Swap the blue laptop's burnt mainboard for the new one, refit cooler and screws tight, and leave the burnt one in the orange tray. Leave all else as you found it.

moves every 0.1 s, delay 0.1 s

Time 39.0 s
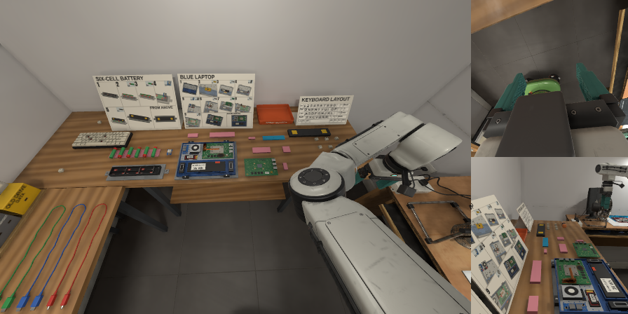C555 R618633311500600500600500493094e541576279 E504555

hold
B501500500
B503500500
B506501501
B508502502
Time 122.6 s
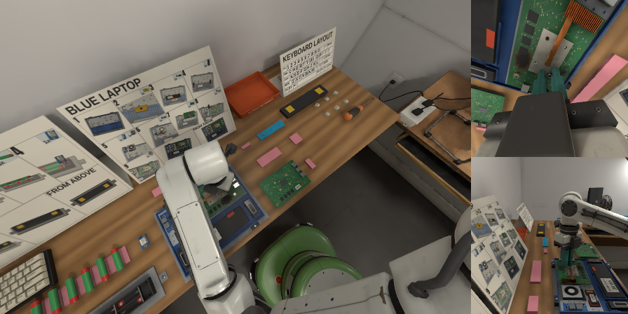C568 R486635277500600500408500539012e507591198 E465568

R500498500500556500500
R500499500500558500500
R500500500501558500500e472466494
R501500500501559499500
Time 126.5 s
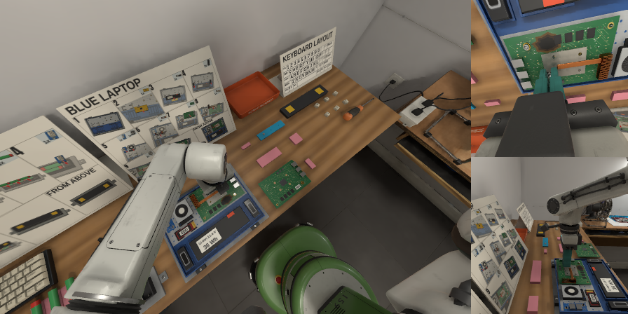C568 R486634277500600500431500428007e474544202 E465568

R500501500500441500500
R500501500500441500500
R500501500500442500500
R500501500500442500500
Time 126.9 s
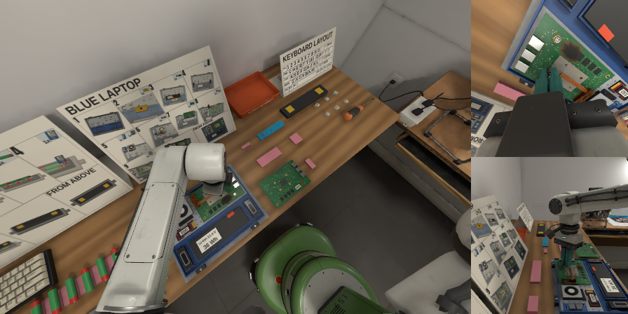C568 R486634277500600500507500400007e480556197 E465568

R500501500500441500500
R500501500500441500500
R500501499500441500500
R500501499500441500500e525535498
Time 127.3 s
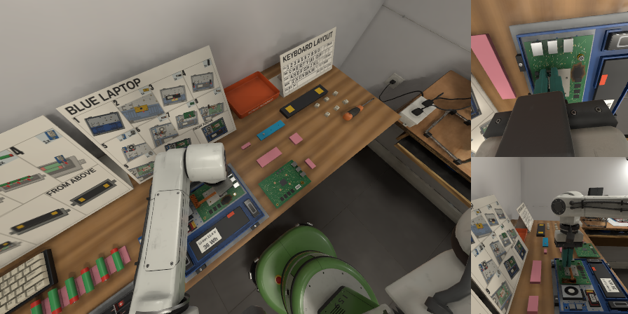C568 R486634277500600500579500439007e488568195 E465568

R500501499500441500500
R500501500500442500500
R500501500500442499500
R500501500500441499500
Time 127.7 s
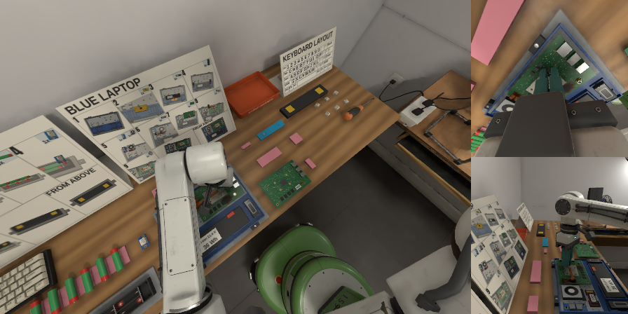C568 R486634277500600500599500517007e499582195 E465568

R500501500500441500500e526528509
R500501499500441500500e515515506
R500501499500441500500e505505502
R500501499500441500500e500500500
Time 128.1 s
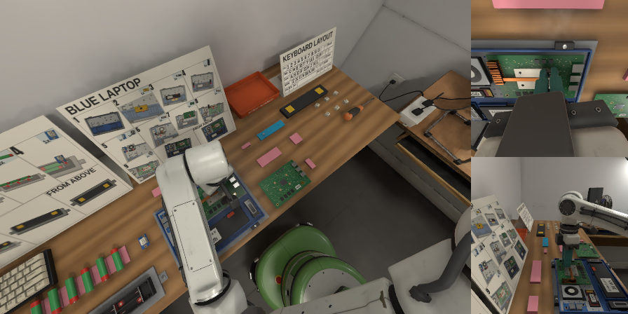C568 R486634277500600501553500585007e506590197 E465568

R500501499499442500500e499499500
R500501499500442499500e498498500
R500501500500441499500e502502501
R500501499500441500500e503503502
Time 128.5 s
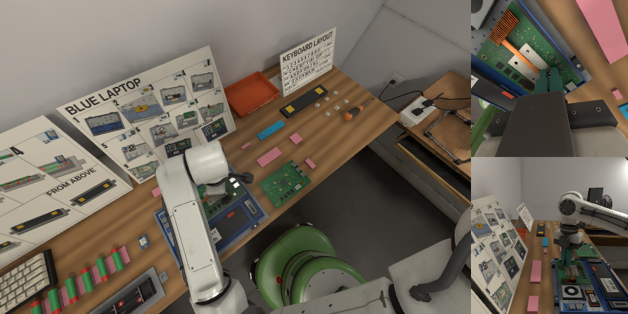C568 R486634277500600501472500596007e506590198 E465568

R500501499499441500500e502502501
R500501500499441500500e501502501
R500501500500454500500e505505502
R500501500500476500500
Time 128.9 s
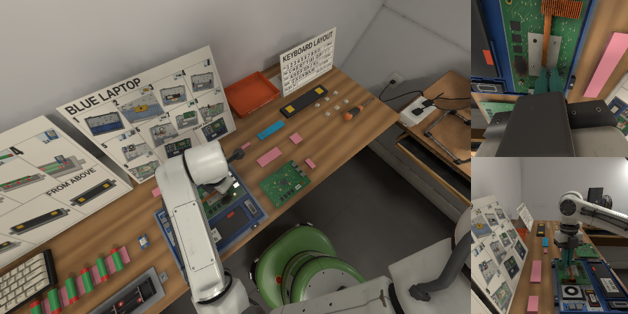C568 R486634277500600500411500545007e507591198 E465568

hold
hold
hold
R500501499500501500514
R500501499500501500505
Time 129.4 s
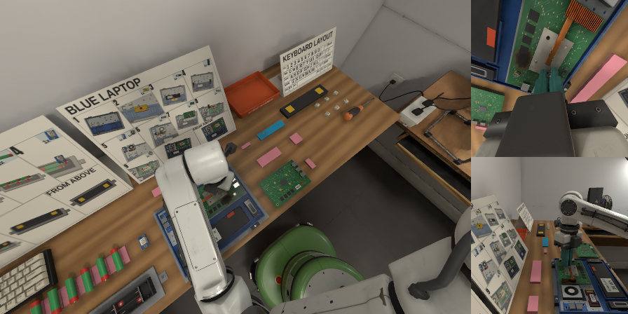C568 R486634277500600500406500533007e508592199 E465568

hold
hold
R500499501500513500500
R500499501500535500500
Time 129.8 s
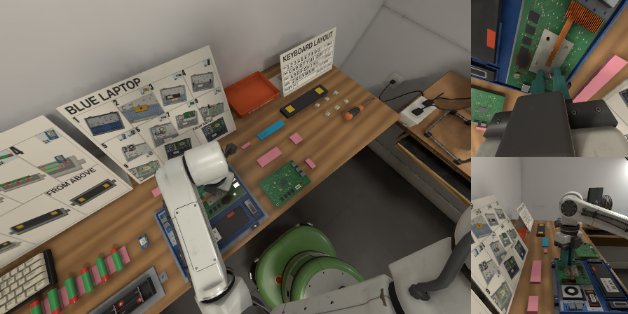C568 R486634277500600500408500539012e507591198 E465568

R500499500500552500500e472469491
R500499500500558500500
R500499500500558500500
R501499500500558500500
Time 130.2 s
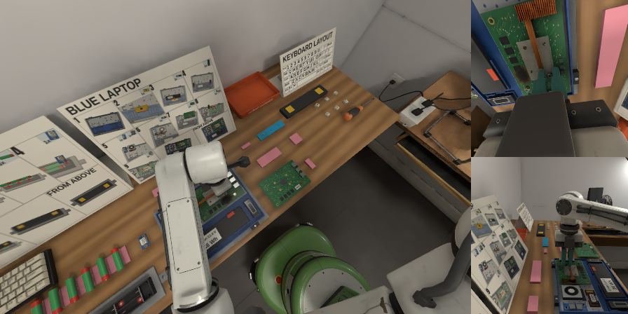C568 R486635277500600500462500593012e496579195 E465568

R501499500500559500500e474466498
R500500500500559499500
R500500500500558499500
R500500500501558500500
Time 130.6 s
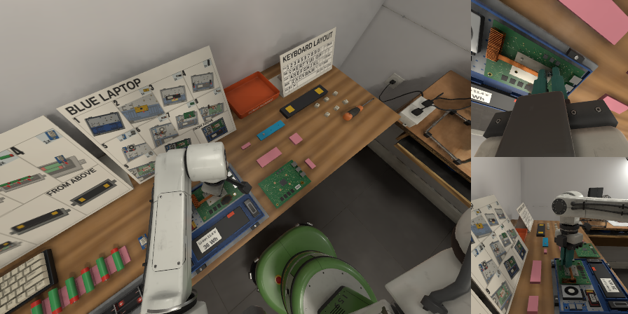C568 R486635277500600499543500590012e486565195 E465568

R500499500501559500500e480468505
R500499500500559500500
R500499500500558500500
R500500500500558500500
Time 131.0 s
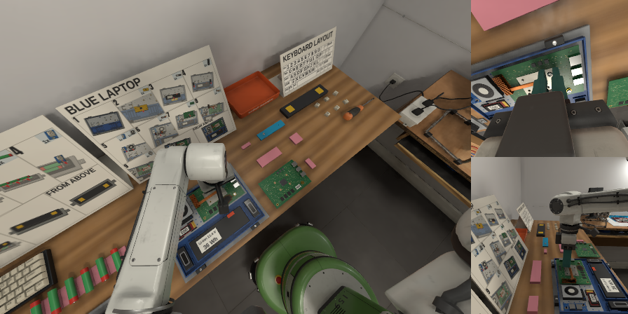C568 R486634277500600500596500528012e478552198 E465568

R500500500500558500500
R500500500500559500500e486471513
R501499500500559500500
R500499500500559500500e493484507
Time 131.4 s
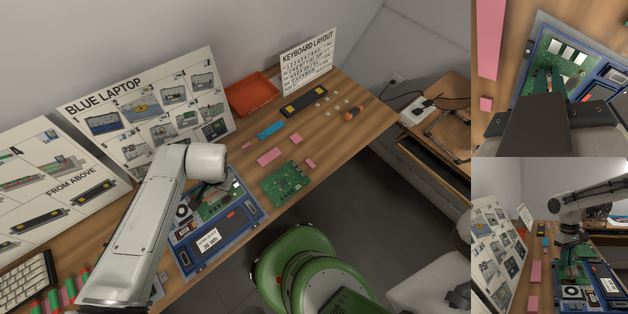C568 R486634277500600500585500447012e472541203 E465568

R500500500500558499500e497493502
R500500500500558500500e500500499
R500500500500559500500e500500499
R501500500500559500500e500500499
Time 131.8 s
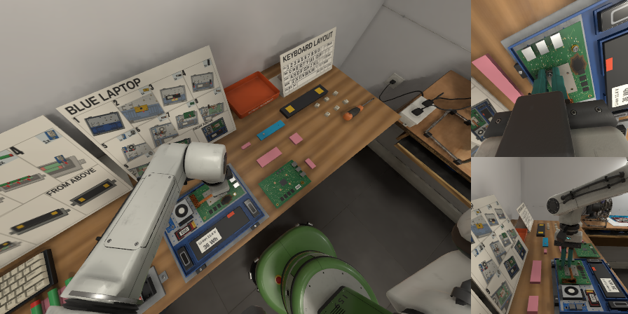C568 R486634277500600500518500402012e472540204 E465568

R500499500500558500500e501502498
R500499500500558500500e499498501
R500500500500559500500e500501501
R500501500500559500500e499498501
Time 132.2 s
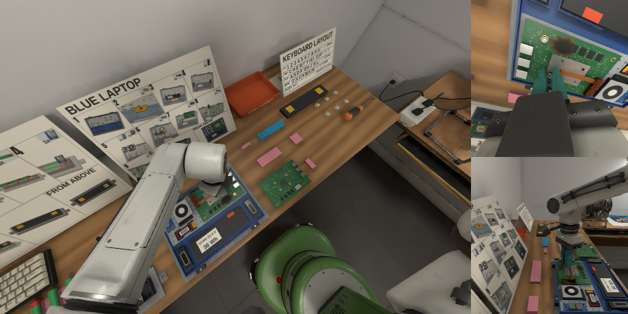C568 R486634277500600500439500421012e472540204 E465568

R500501499500546500500e499497501
R499500500500524500500
R498500500
hold
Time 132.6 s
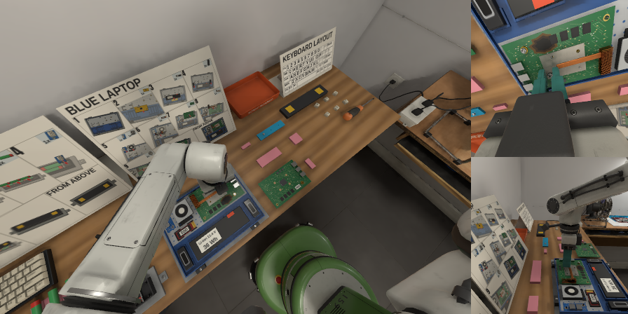C568 R486634277500600500412500453012e471539205 E465568

hold
R500500500500500500488
hold
hold
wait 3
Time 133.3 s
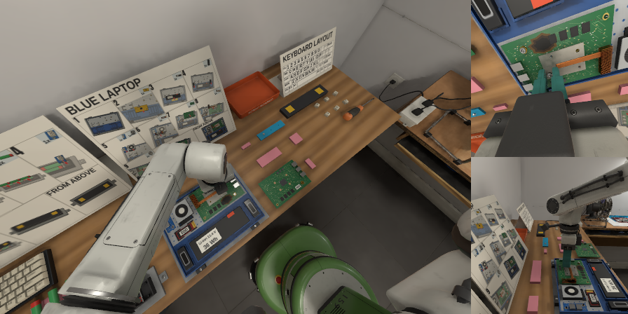C568 R486634277500600500412500453008e471539205 E465568

hold
hold
R500500500500488500500
R500500500500467500500
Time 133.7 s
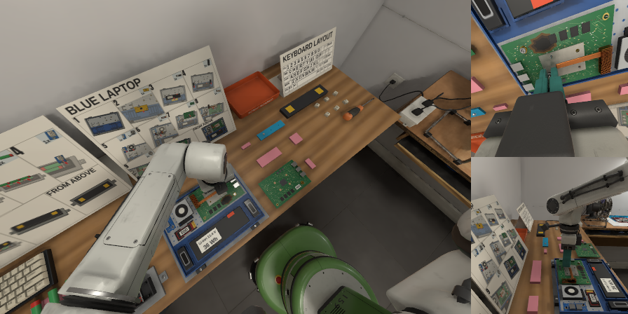C568 R486634277500600500415500448007e471539205 E465568

R500500500500451500500
R500501500500446500500
R500501500500445500500
R500501500500445501500
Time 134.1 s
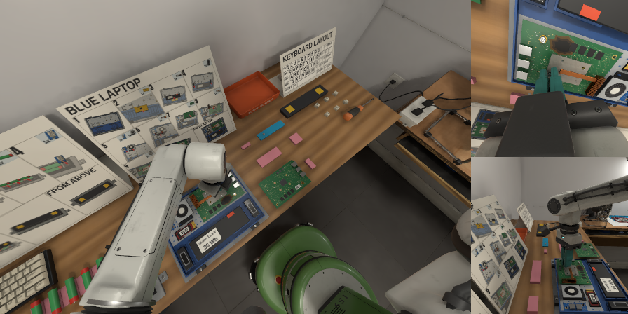C568 R486634277501600500471500404007e476548200 E465568

R500501500500445501500
R500501500500445500500
R500501500500444500500e520533490
R500501499500444500500
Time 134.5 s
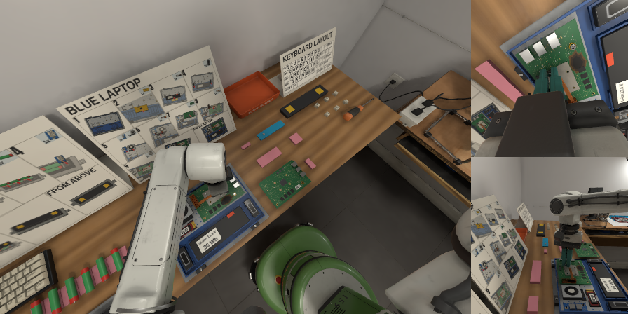C568 R486634277500600500548500412007e482560196 E465568

R500501499500445500500
R500501499500445500500
R500501499500445500500
R500501499500445500500
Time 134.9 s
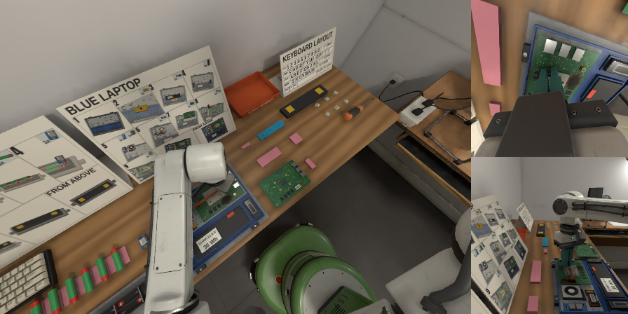C568 R486634277500600500596500472007e491573194 E465568

R500501499500445500500
R500501499499444500500
R500501499499444499500e518522505
R500501499500445499500e510511503
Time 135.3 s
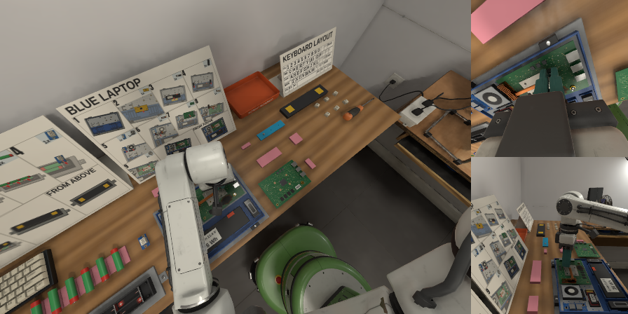C568 R486634277500600500587500549007e500584196 E465568

R500501499500445500500e502502500
R500501499500445500500e502502500
R500501499499445500500e500501500
R500501499499445500500e500500501
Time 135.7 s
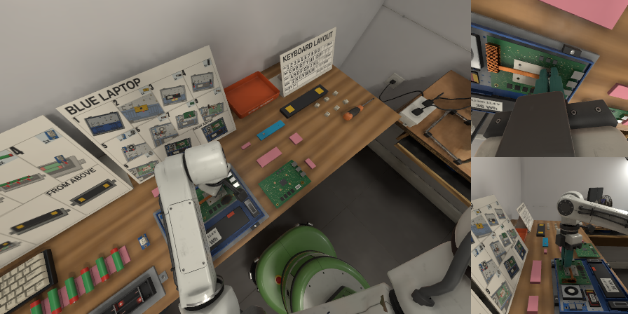C568 R486634277500600500527499596007e501585196 E465568

R500501499499445500500e499499500
R500501499500445500500e499498499
R500501499500445500500e500500500
R500501499500445500500e499499500
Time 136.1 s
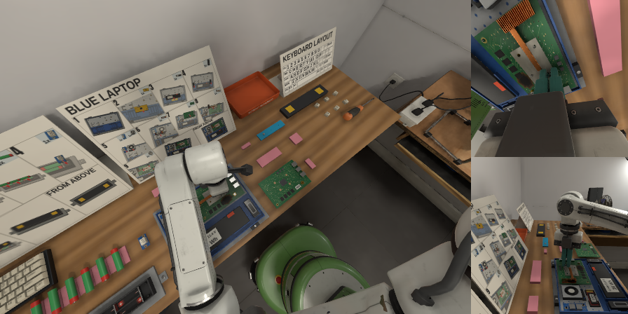C568 R486634277500600500451500587007e501585196 E465568

R500500500499447500500e501502501
R500499500499451500500
R500499500500464500500e513514505
R500498500500482500500
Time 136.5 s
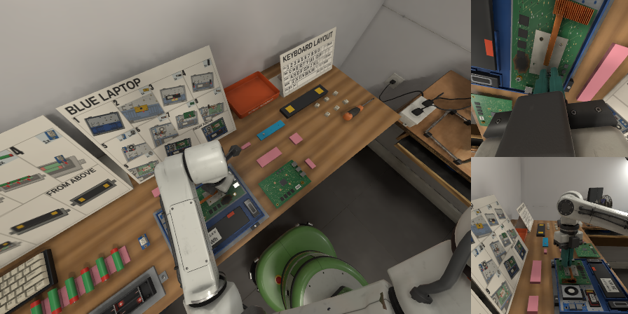C568 R486634277500600500407500538007e504588197 E465568

hold
hold
R500499500
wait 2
R501493500
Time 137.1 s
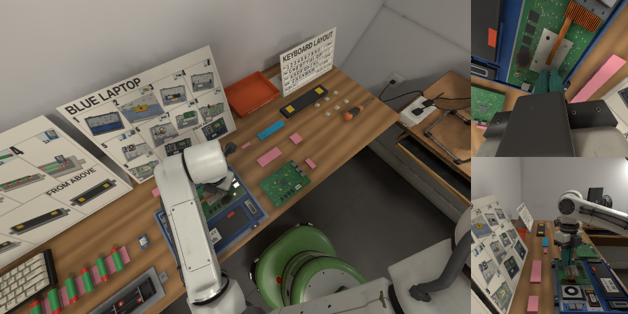C568 R486634277500600500406501534007e505589198 E465568

R502485501500502500500e488488498
R507478508500513500500e467469499
R514477517500526500500e456461508
R524484528500537500500e459472524
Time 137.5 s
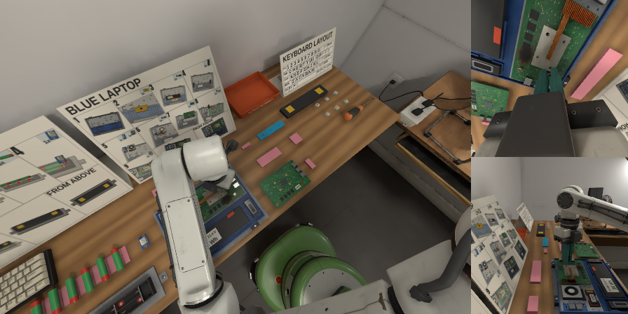C568 R488627279500600499411500545007e493579199 E465568

R532492537501542500500e468486538
R536498542501544499500e472492548
R536500543500544500500
R536500542500544500500
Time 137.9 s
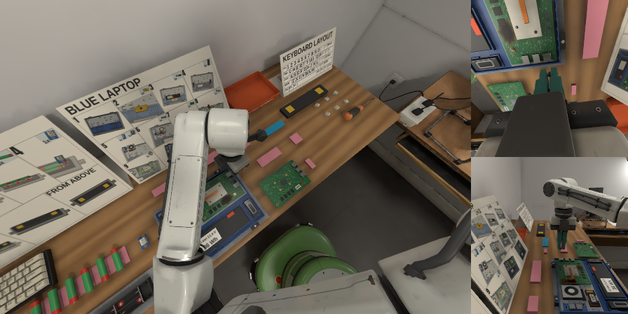C568 R501624294500600500451500587007e481574218 E465568

R537499542500545500500
R536499542501544499500e487488562
R536500542501544499500
R535500541501543500500
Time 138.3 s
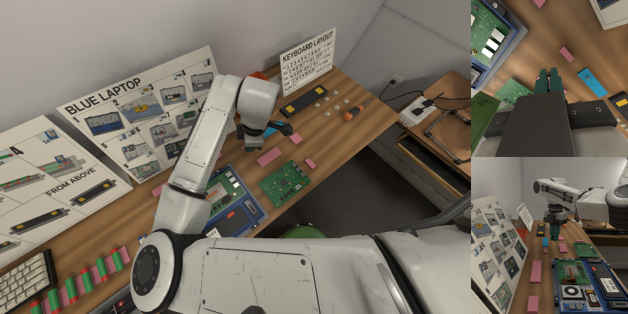C568 R516624312500600500513500599007e475570243 E465568

R535500541500542500500
R532500538500539500500
R529501534501535500500e508488550
R525505528501527500500
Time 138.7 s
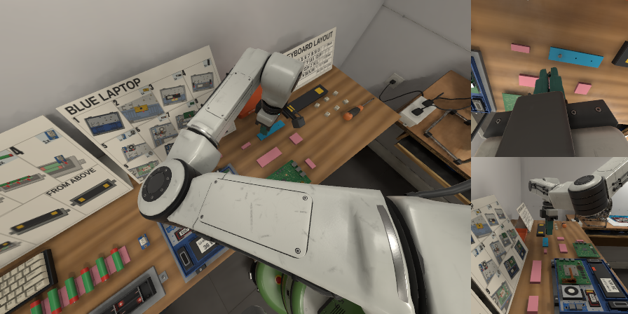C568 R530624328500600499566501575007e478566267 E465568

R520510523501519500500
R513515514500510499500
R506518507
R501516502
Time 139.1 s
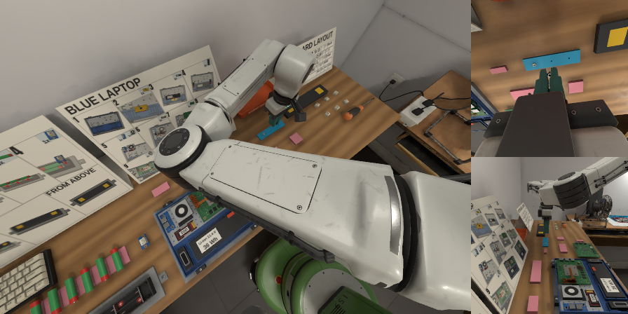C568 R537629336500600499582500558007e482567276 E465568

R500511500
R500505499
hold
hold
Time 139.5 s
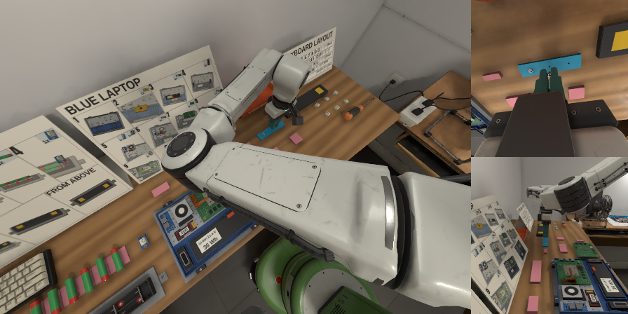C568 R537633337500600500582500558007e482568275 E465568

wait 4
R500504501
R500508501
R500511500
R500510500
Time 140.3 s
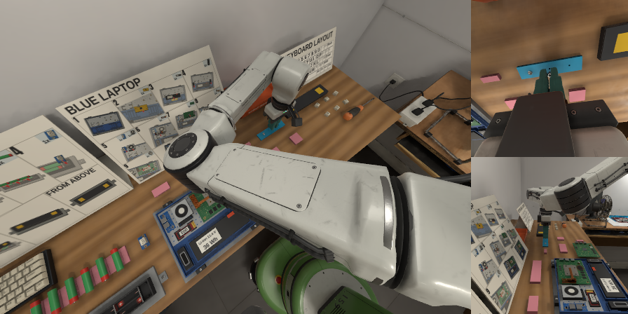C568 R537636337500600500582500558007e483569275 E465568

R500508500
R501505500e500499501
hold
R500500500
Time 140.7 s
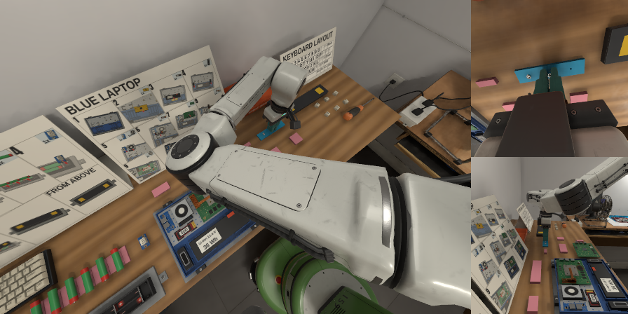C568 R537638337500600500582500558007e483570275 E465568

hold
hold
R500502500
R500504500
hold
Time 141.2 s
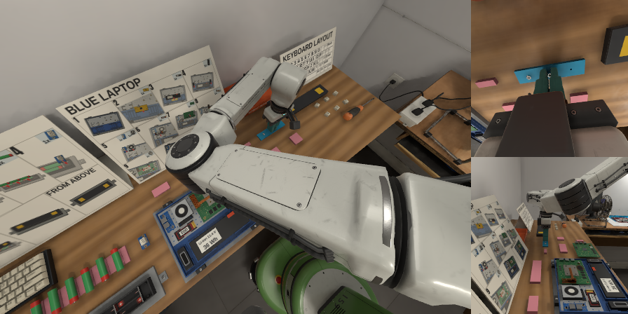C568 R537639337501600500582500558007e483570275 E465568

hold
hold
R500500500500500501514
R500500500500500501506
hold
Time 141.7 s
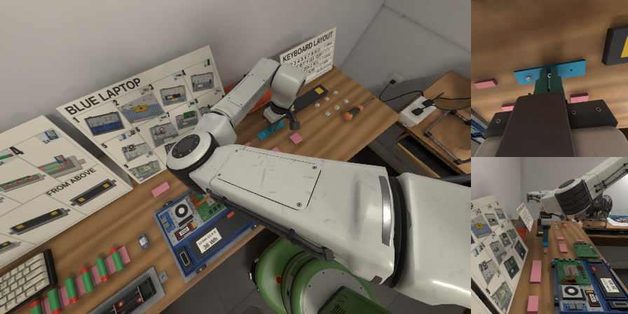C568 R537639337500600500582500558007e483570275 E465568

hold
hold
hold
R500496500
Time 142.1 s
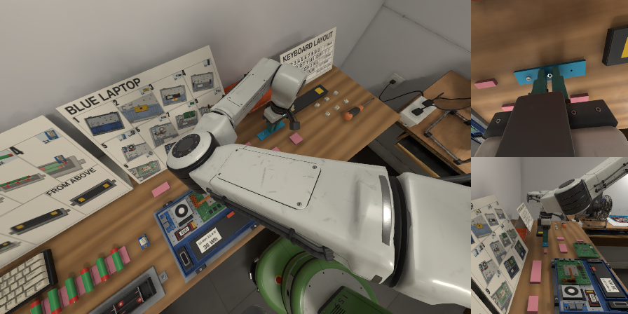C568 R537639337500600500582501558013e483570275 E465568

R500490500500502500500
R500479499501510500500
R500468499500522500500
R494467490500533500500
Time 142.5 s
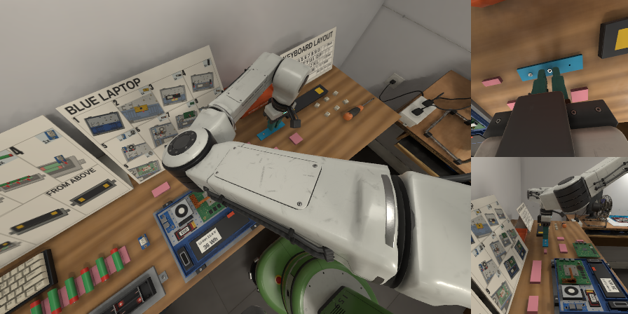C568 R537632337500600500589500545013e481566276 E465568

R486476474500540500500e478470483
R478487460500543500500e474471467
R475495455499544500500e476473460
R475499454499544500500e479474457
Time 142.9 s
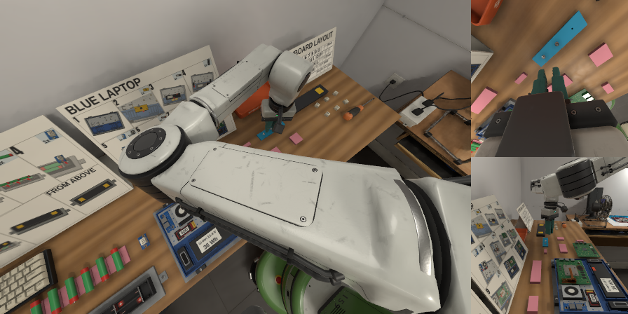C568 R529625323500600501599500487013e472554265 E465568

R474500454499544500500e481472455
R474500454499544500500e484470455
R474500454499544500500e487467455
R475500454500544500500e491469451
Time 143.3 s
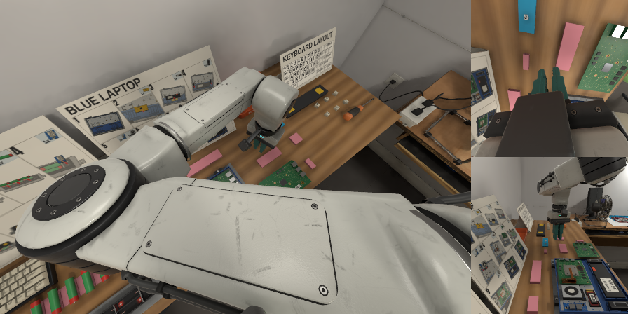C568 R519625304500600500573500431013e465541246 E465568

R475499454500545500500e499486441
R475499455499544500500e506503430
R475500456499543500500e513509426
R476501458500539500500e517502433
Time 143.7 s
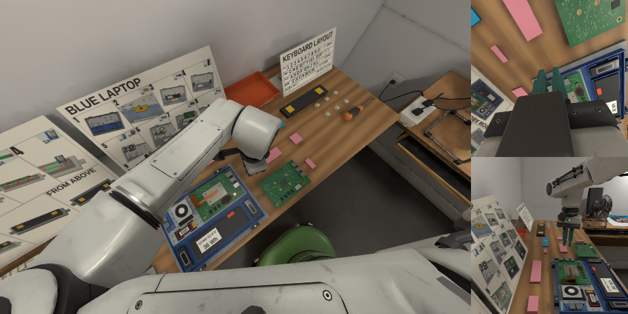C568 R508625285500600500519500402013e467539219 E465568

R478501461500531500500e519498440
R482505468500521500500e521505451
R486512476e519511464
R491517485e513512480
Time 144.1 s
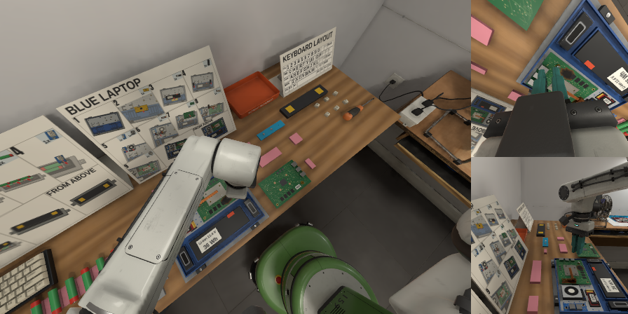C568 R500628272500600501487501401013e475541198 E465568

R496519493
R499516498
R501512500
R500506500
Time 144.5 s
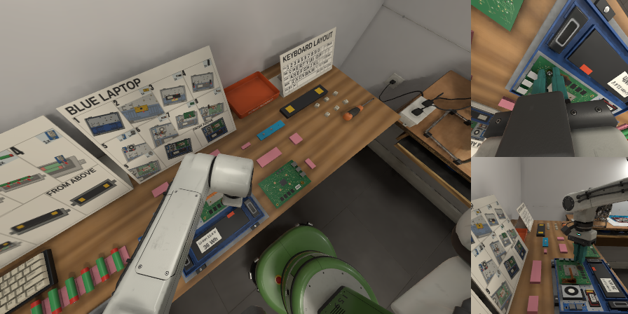C568 R500634270500600500487500401013e477545196 E465568

R500503500
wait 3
R500499500500500500487
hold
hold
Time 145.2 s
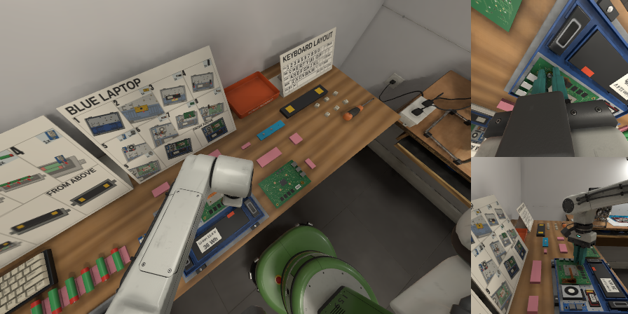C568 R499635270500600500487500401013e477545196 E465568

hold
hold
hold
R500500500500488500500
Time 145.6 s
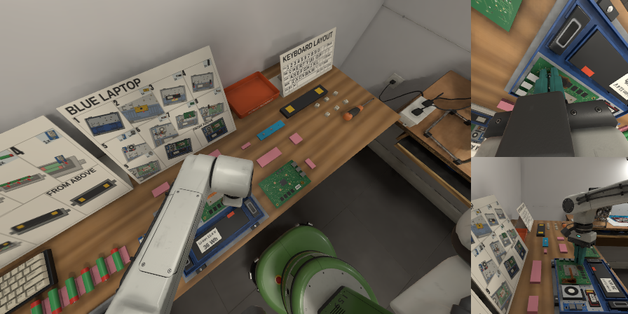C568 R499635270500600500487500401007e477545196 E465568

R500500500500466500500
R500500500500450500500
R500500500500444500500
R500500500500443500500e526537487
